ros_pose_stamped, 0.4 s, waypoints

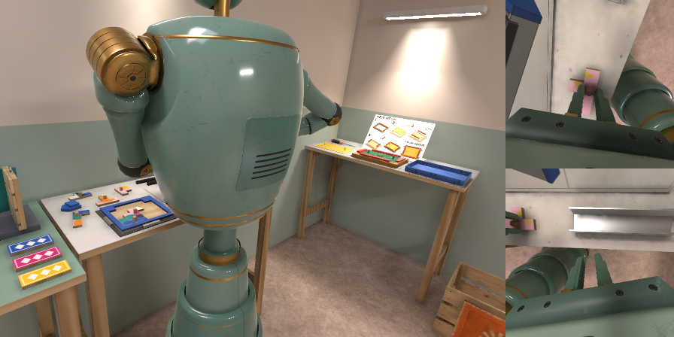R 215 -296 71, 25 7 -97, 26 -97 0, 20. L 281 -119 28, 0 0 -100, -100 0 0, 21. Base. Camera -574 494 516, 65 -69 -32, -71 -70 8
right_pose: {position: {x: 0.2149, y: -0.2958, z: 0.0712}, orientation: {x: -0.983, y: -0.129, z: -0.130, w: 0.018}}
right_gripper: {position: 0.0197}
left_pose: {position: {x: 0.2806, y: -0.1192, z: 0.0280}, orientation: {x: -0.707, y: 0.708, z: 0.000, w: 0.001}}
left_gripper: {position: 0.0206}
base: {forward: 0.0000, left: 0.0000, turn_left: 0.000}

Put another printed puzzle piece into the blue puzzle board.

right_pose: {position: {x: 0.2149, y: -0.2967, z: 0.0720}, orientation: {x: -0.983, y: -0.129, z: -0.130, w: 0.018}}
left_pose: {position: {x: 0.2806, y: -0.1192, z: 0.0220}, orientation: {x: -0.707, y: 0.708, z: -0.002, w: 0.000}}
base: {forward: 0.0000, left: -0.0002, turn_left: 0.000}
